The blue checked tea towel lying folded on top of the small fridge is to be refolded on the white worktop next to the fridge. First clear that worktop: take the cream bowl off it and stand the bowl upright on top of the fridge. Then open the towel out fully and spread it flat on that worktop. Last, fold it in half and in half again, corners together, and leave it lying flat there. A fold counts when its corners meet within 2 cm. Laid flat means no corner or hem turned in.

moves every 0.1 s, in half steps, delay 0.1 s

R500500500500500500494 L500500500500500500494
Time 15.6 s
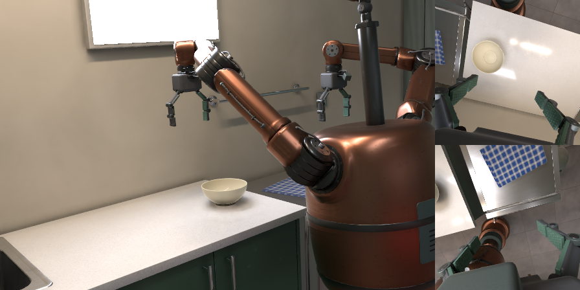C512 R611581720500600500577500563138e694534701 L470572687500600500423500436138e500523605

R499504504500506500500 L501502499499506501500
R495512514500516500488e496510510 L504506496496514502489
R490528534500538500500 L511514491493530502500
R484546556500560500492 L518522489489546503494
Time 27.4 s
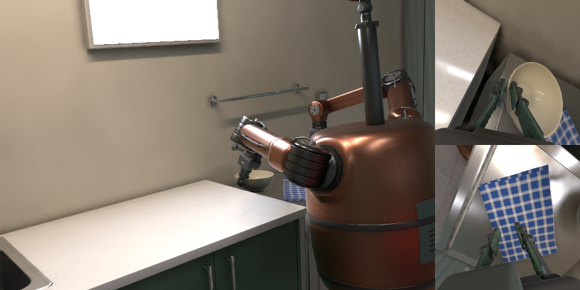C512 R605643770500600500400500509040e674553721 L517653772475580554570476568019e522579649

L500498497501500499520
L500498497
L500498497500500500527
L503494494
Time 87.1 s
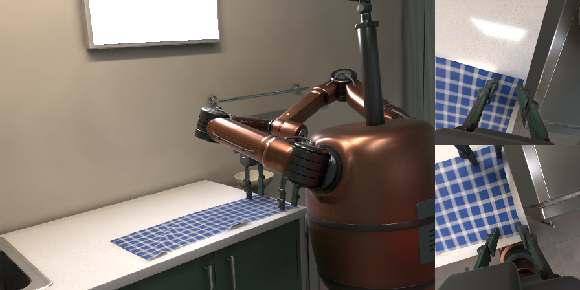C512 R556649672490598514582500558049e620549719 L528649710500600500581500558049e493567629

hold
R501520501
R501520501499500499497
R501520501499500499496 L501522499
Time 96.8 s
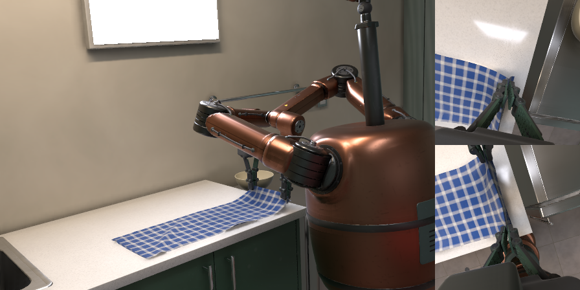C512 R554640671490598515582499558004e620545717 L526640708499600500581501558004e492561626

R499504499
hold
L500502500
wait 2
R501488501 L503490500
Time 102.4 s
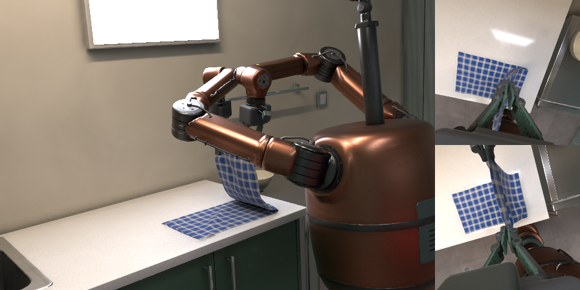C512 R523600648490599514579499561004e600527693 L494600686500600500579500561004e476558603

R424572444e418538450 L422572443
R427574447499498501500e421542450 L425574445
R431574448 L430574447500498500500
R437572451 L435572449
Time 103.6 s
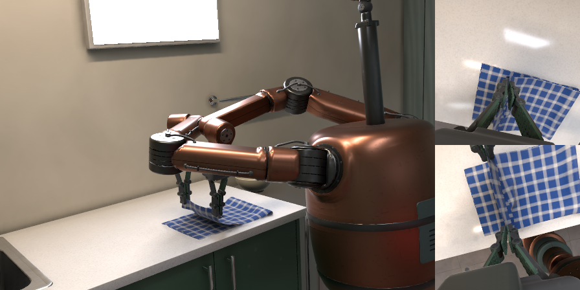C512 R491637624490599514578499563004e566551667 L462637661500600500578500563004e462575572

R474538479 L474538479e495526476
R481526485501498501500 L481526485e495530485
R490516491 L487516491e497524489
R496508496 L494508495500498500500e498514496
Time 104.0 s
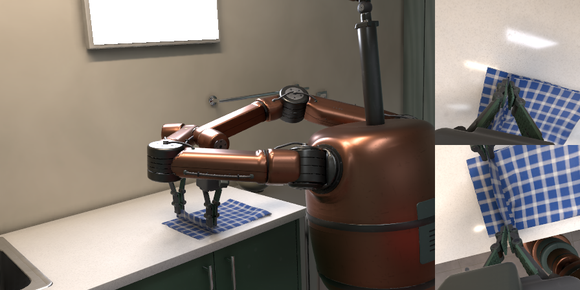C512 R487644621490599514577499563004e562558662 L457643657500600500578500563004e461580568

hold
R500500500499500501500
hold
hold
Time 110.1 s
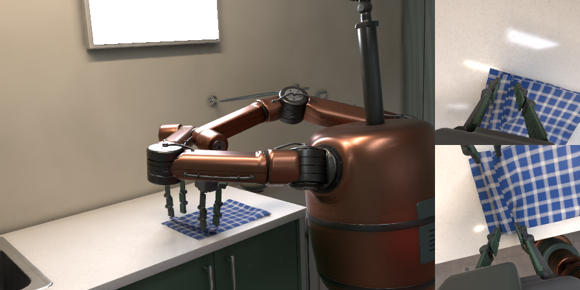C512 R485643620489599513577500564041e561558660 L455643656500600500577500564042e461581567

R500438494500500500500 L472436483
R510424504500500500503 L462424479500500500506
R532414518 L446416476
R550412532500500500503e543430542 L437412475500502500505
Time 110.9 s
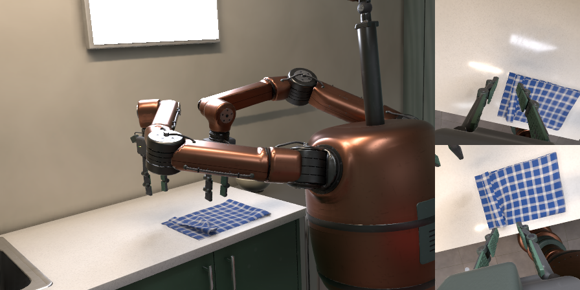C512 R494618625488598513577500564050e571542668 L438618649500600501577499564050e462572564

R548448530 L454448482e505474513
R533464520 L468466487
R517480511 L484480494
hold
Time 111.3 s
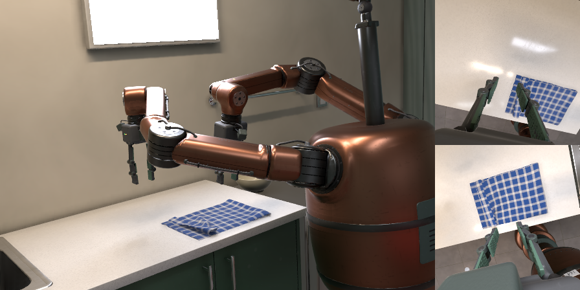C512 R503608631488598513577501564050e579535675 L429608645500600500577499564050e463568566

hold
hold
hold
R503500500
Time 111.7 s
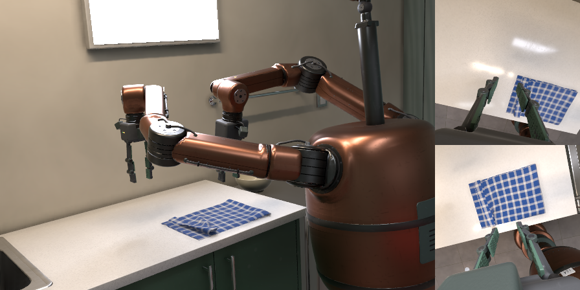C512 R504607631489598513577500564050e579534676 L428607645500600500577500564050e463567566

hold
R500504500500500500486 L500500500
R499512499
R494530497499500499474
R490550496497500497500
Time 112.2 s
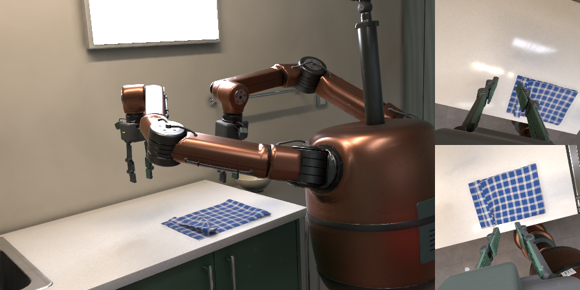C512 R503608631489599513577500564038e579535676 L428607645500600500577500564050e463567566

R484570494496500496475
R480582492494500495500
R480590492494500495484
R478592494493500496500
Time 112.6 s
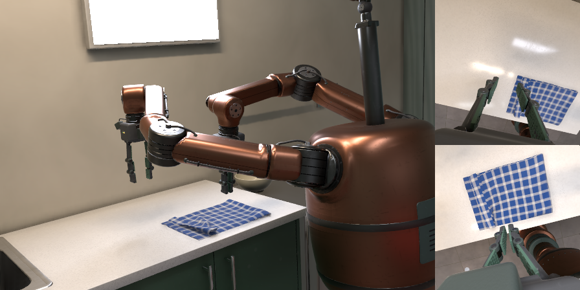C512 R501620630492599511577499564006e575541676 L428607645500600500577500564050e463567566

R481592494494500497500
R483588492e473550491
R483578492499500499500e478544491
R485570492499500499500e477542487
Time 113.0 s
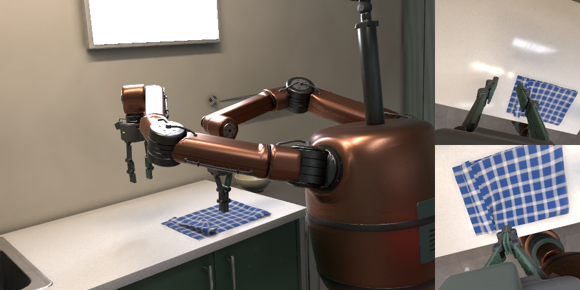C512 R497637629494600508577499564000e569552675 L428607645500600500577500564050e463567566

R484558491e483536489
R481546491
R475530486
R469516483
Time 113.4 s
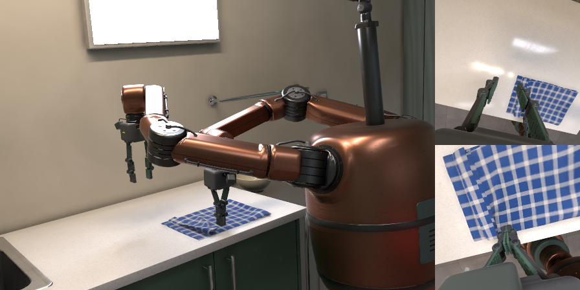C512 R494646627495600507577499563000e566558673 L428607645500600500577500564050e463568566

R467506480
R464500480
R462500482
R460498485
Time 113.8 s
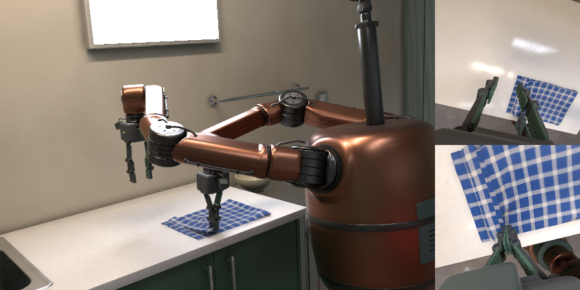C512 R488648624495600507577499563000e562562667 L428607645500600500577500564050e463568566

R460498491
R459496495
R459496500500500503500
R458496510503500506500
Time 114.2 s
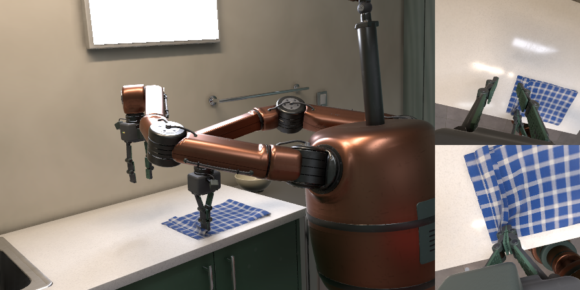C512 R481648622495600507577499563000e559566660 L428607645500600500577500564050e463568566

R457494520506500505500
R456494530507500507500
R458492537509500508500
R458490540509500508500
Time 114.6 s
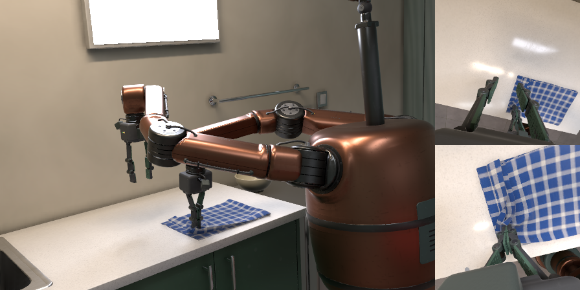C512 R473647626493599510577499563000e557570654 L428607645500600500577500564050e463568566

R461480540510500509500
R465466538510500509500
R479448538510500509500
R500434535509500508500
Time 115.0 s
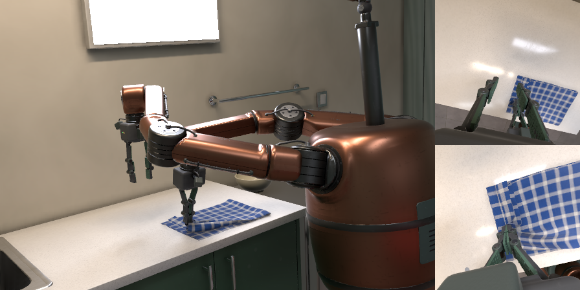C512 R466643633488598515577500563000e556571651 L428607645500600500577500564050e463568566

R530428533
R562428530500500500500
R591432528494500495500
R609436529491500492500
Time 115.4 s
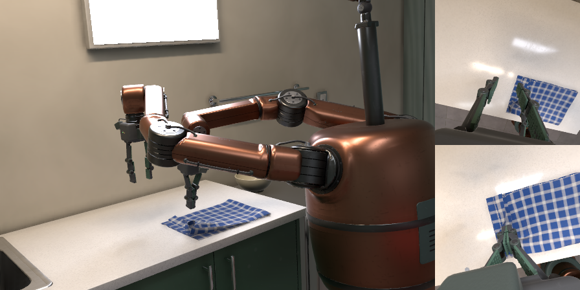C512 R472631638485597518577500563000e560560658 L428607645500600500577500564050e463568566

R616438530490500491500e571424597
R620438528488500489500e576432591
R616440527488500489500
R610446525490500488500
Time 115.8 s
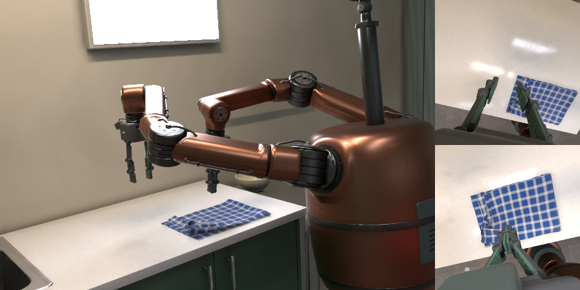C512 R491620644489599513577501564000e572546676 L428607645500600500577500564050e463567566

R590456523491500489500
R566468514492500490500
R541482508
hold
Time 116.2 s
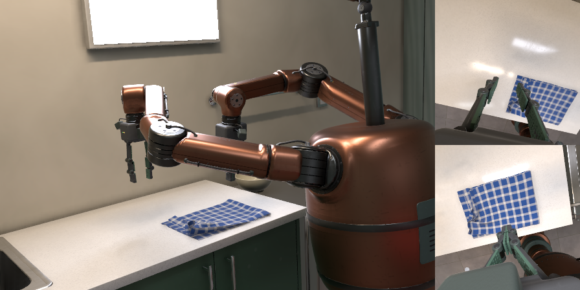C512 R506613647493599508577500564000e583540687 L428607645500600500577500564050e463568566

R507498501
hold
hold
hold
hold
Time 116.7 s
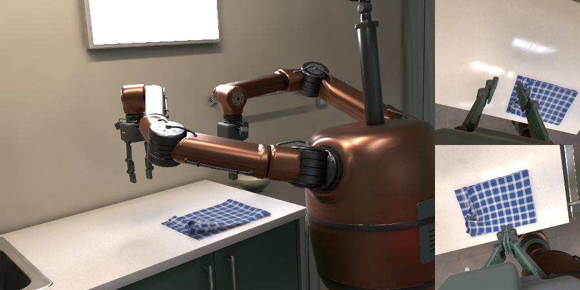C512 R507612648495600507577499564000e584540688 L428607645500600500577500564050e463568566

R503498500
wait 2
L511506502500488500503
L526516504500474500506
L544528508500454500500
L560538511500438500503
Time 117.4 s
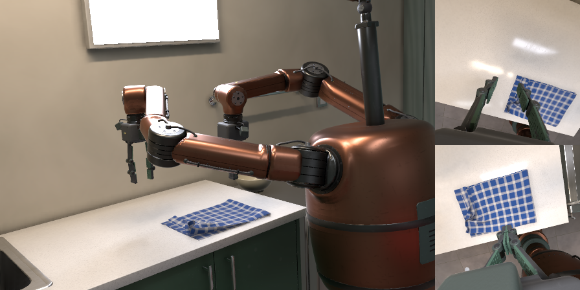C512 R507612648495600507577499564000e584539689 L430608645500600500573500568056e463568566

L570544512500426500500
L573548512500422500503e499504480
L573546509500420500500
L573548509500420500500
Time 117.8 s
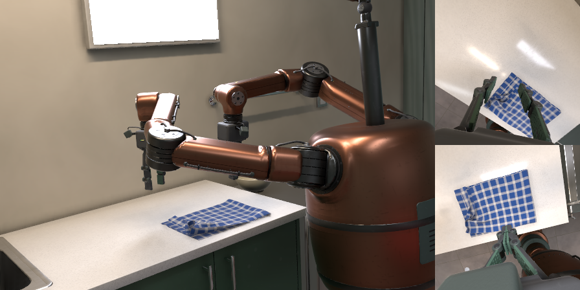C512 R507612648495600507577499564000e584539689 L441615647499600500541500591062e463570563

L574548511500420500500
L573548512500422497506
L573546512501422499500
L571546511501424499500
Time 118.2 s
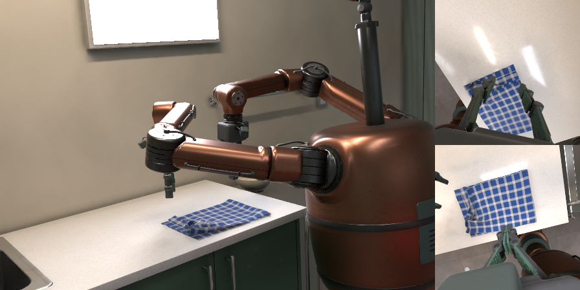C512 R507612648495600507577499564000e584539689 L453624649499600500494500600066e462571561

L566550511500430500500
L557556511500442497500e498512509
L543562515500464497500
L529566513501482499500
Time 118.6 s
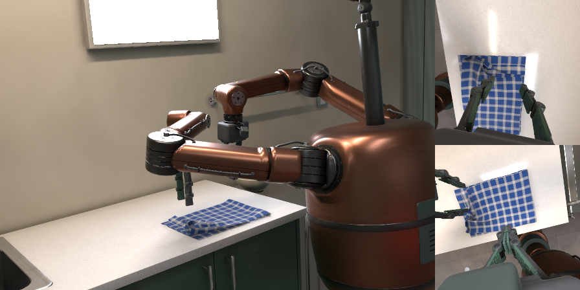C512 R507612648495600507577499564000e584539689 L465633652499600500453500588068e462573562

L517566511
L513562506
L506546505500500500500
L503530503
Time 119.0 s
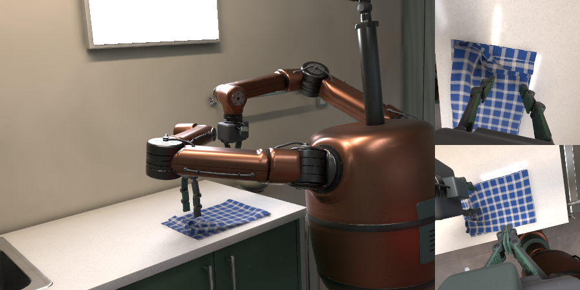C512 R507612648495600507577499564000e584539688 L469644654500600500446500584068e461578564

L497514497
L493506493
L485500487
L479498481
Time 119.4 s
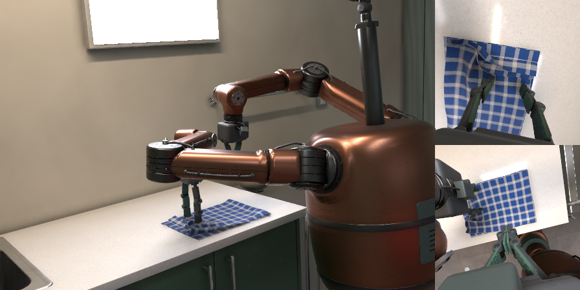C512 R507612648495600507577499564000e584539689 L468648653500600500446500584068e461580564

L475494480
L474492479
L474490479
L472488477
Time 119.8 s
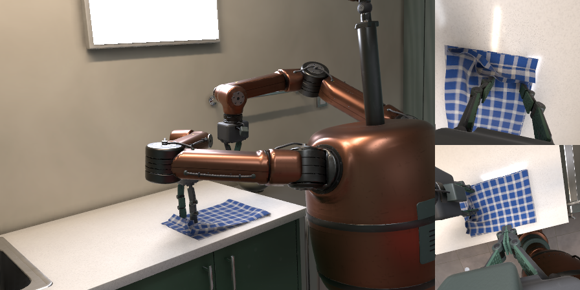C512 R507612648495600507577499564000e584539689 L464648650500600500447500585068e461579561

L471488476
L469488475
L469484475
L471476476
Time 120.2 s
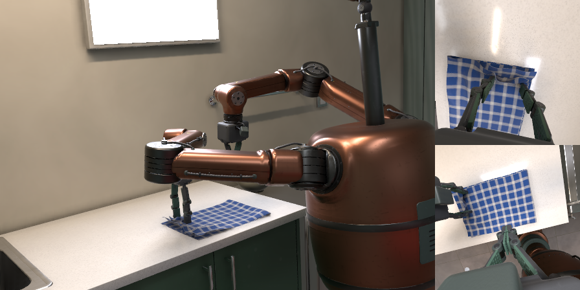C512 R507612648495600507577499564000e584539689 L459646646500600500446500584068e461578556

Re499500499 L472456480e503474481
L472436483
L460418493
L443408503
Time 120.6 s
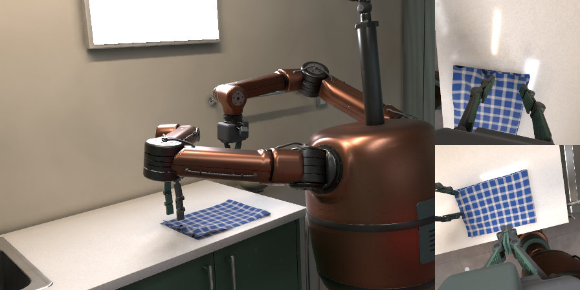C512 R507612648495600507577499564000e584539688 L454639642500600500447500584068e462574553

L425402511
L419402515
L428418513
L447438511
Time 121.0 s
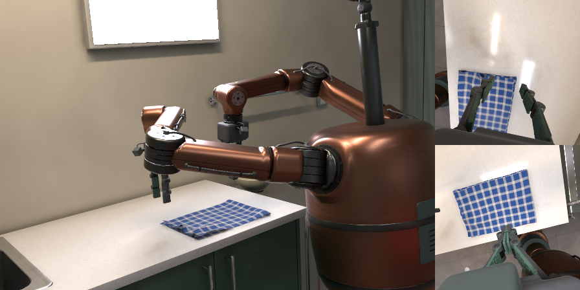C512 R507612648495600507577499564000e584539688 L443623643500600500447500584068e463570557

L471464506
L486484503
hold
L500498500
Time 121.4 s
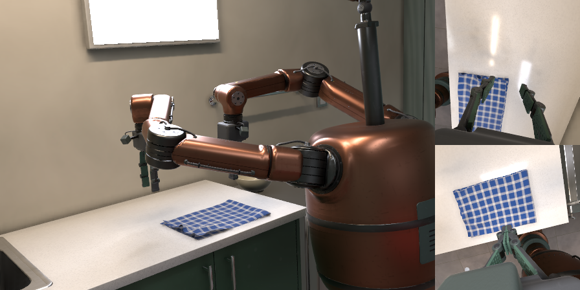C512 R507612648495600507577499564000e584539688 L435615644500600500447500585068e463568561

hold
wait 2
L507510501500500500486
L511520502500500500472
L519536506e500506492
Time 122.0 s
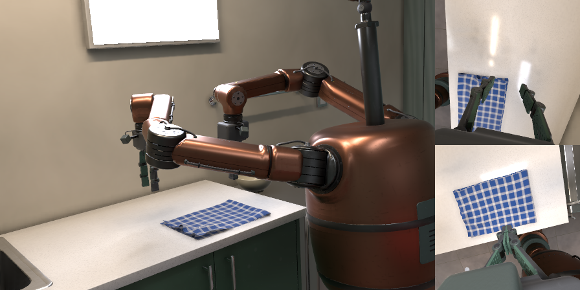C512 R507612648495600507577499564000e584539689 L435615644500600500446500584067e463568561

L524548509500500500465
L532556510
L533558508500500500468
L532558510
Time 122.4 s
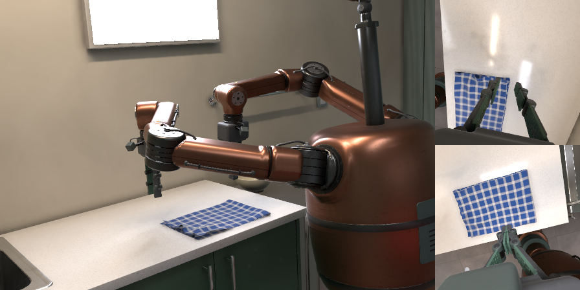C512 R507612648495600507577499564000e584539689 L439623646500600500446500584036e462570561

L532558510500500500473
L532560510
L532558510
L527560509
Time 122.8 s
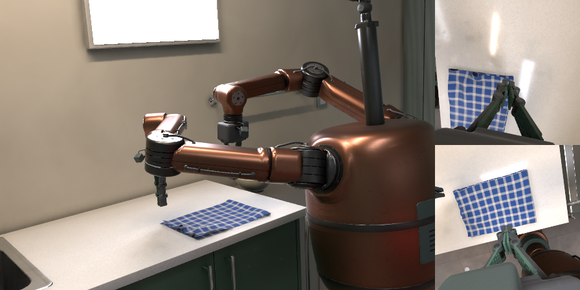C512 R507612648495600507577499564000e584539689 L444633648500600500446500584000e462574560

L523558507
L516558504
L510552504
L504540501e499510501
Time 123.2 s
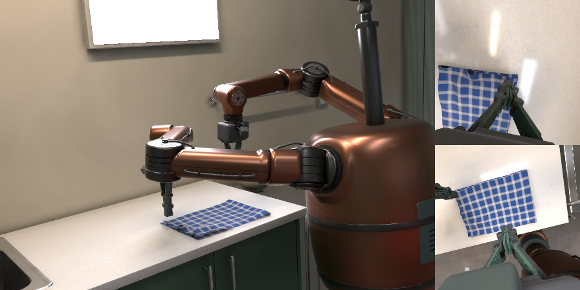C512 R507612648495600507577499564000e584539689 L449643649500600499446500584000e461578561

L501526501
L499512501
L497504503
L495502506
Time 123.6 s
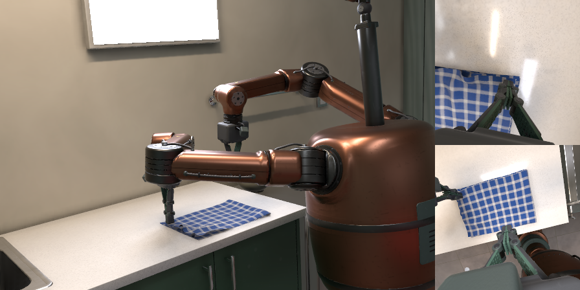C512 R507612648495600507577499564000e584540689 L449649649500600499447500584000e461580561

L492502506
L492502506
L493500505
L496494504
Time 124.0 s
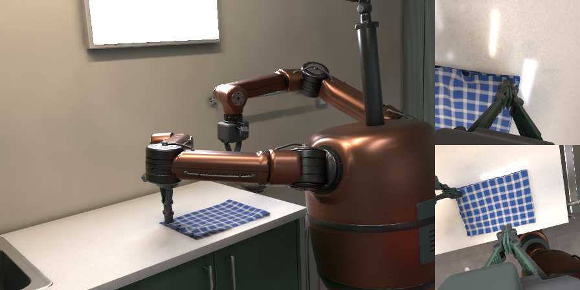C512 R507612648495600507577499564000e584540689 L448649650500600500447500585000e461580562

L499486501500500500510
L497470500500500500507
L497452497501500501522
L488436492
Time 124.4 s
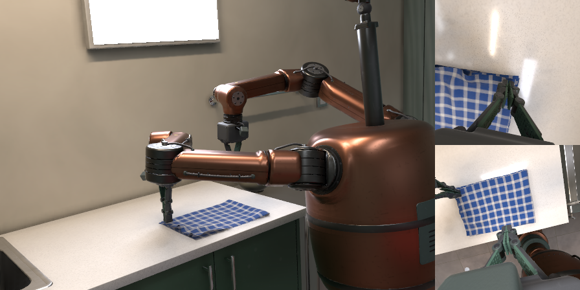C512 R507612648495600507577499564000e584540689 L447647651500600499447500585004e461580562

L481424485500500500536
L468412476
L462402468499500499535
L457398464500500500500e508456483
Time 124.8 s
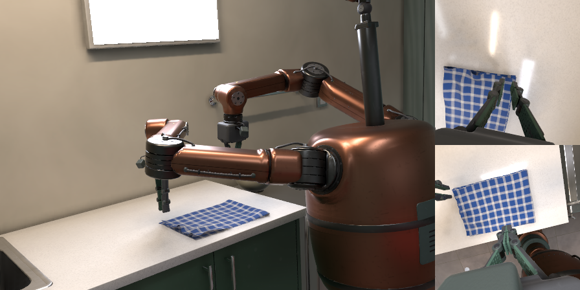C512 R507612648495600507577499564000e584540689 L444635648500600500447500585023e462575561

L457402464
L465420470
L475444480
L485470489
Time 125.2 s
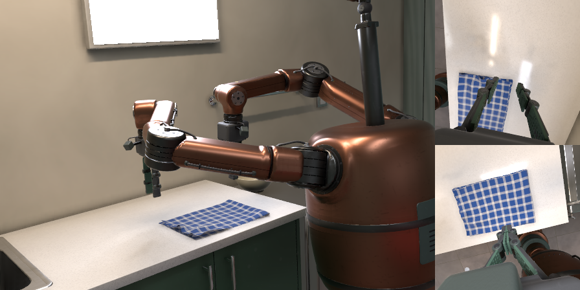C512 R507612648495600507577499564000e584540689 L437618642500600500447500584050e463568558

hold
hold
hold
R487508488501500501500 L507508504500500500489
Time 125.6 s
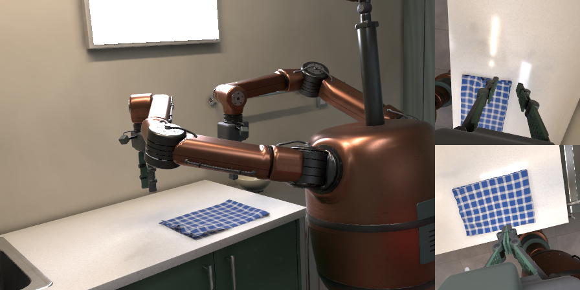C512 R507612648495600507577499564000e584540689 L435615641500600500447500585050e463567558

R470522473503500503500 L515520508500500500478
R448540450504500504500 L522536515
R430552434506502505500e436524428 L526548519500500500473
R420558424507502507500 L531556523
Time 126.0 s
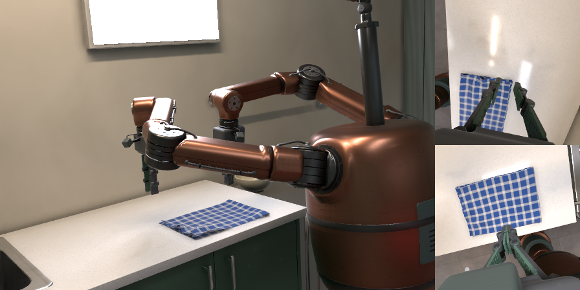C512 R501617642494599509577499564000e580541685 L437619643500600500447500585031e463568558

R417560422508500510500 L535556524500500500481
R417562422508500510500 L537558525
R419558426508500510500 L534554525
R444540449 L522538517
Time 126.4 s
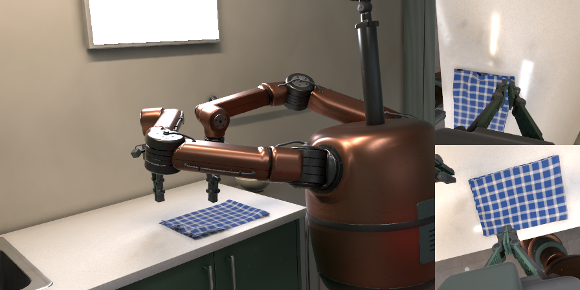C512 R487627629490599513578499563000e568548669 L443629647500600500447500585006e462572560

R470520473 L512516508e495538509
L506502503e493552507
Le493564507
Le495560512
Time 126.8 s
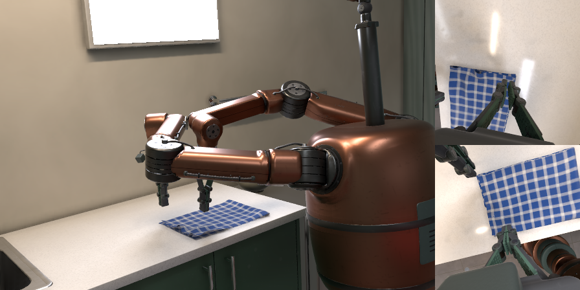C512 R482631624488598515578500563000e563554659 L445632649500600500447500585006e461578561

Le498560509
Re503490494 Le499552513
Re503474481
Re510458471
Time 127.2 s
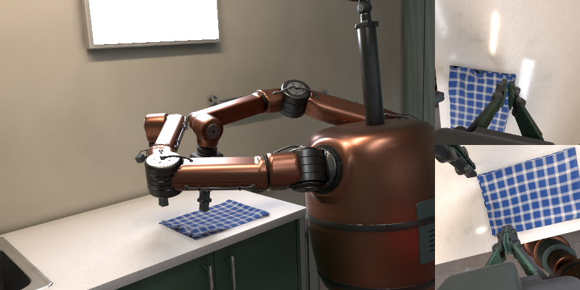C512 R482631624488598515578500563000e563553659 L445632648500600500447500584006e461588563

Re512448460
Re515442451
Re512452451
Re512456451
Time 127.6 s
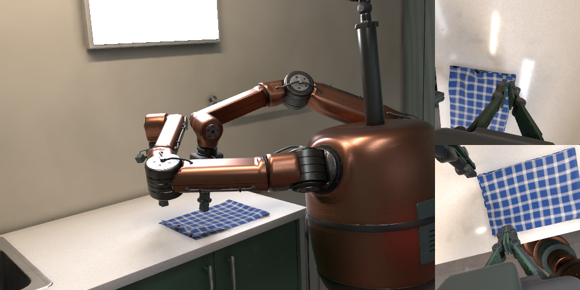C512 R482631624488598515578500563000e565545654 L445632648500600500446500584006e461589563

Re513460450
R491506492e504478445 L504506501500500500494
R467526470503500503500 L515524508
R453548454504500504500 L520544513
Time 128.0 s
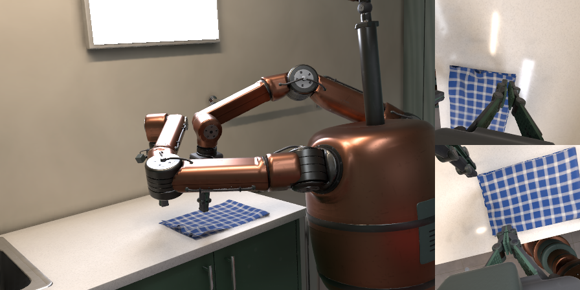C512 R481632623488598515578500563000e567539645 L445633649500600500446500584003e461589563

R456562457504500504500 L518558513e502544507
R473564473 L512562508e501540501
R490560491 L506556505e501522496
R497550497e491520486 L504548501e498502490
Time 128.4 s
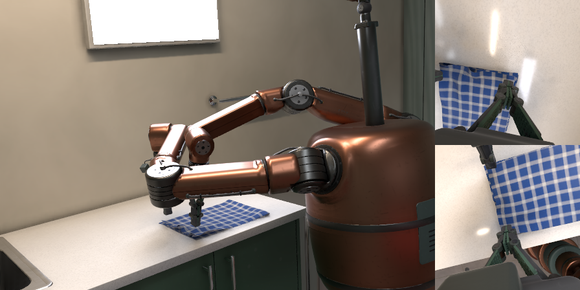C512 R474642617487598517578500563000e561549636 L448643651500600500447500584000e461595564

R500538500e497508486 L500536500e498498493
R501526499 L500526500e500502494
R503512497 L499512504
R507502495e500498503 L497504506
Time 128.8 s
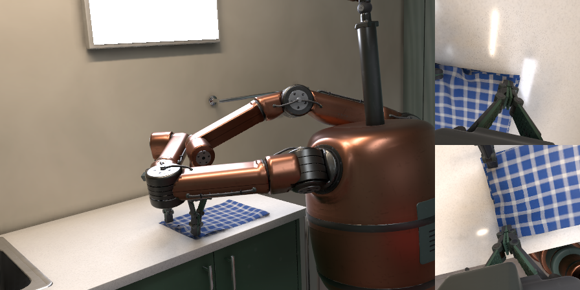C512 R474649616486598517578500563000e560552634 L448649651500600500446500584000e461596563

R508500494e500498506 L495500509
R508500491e502498510 L493500510
R507500493 L493500510
R505496494 L496496507
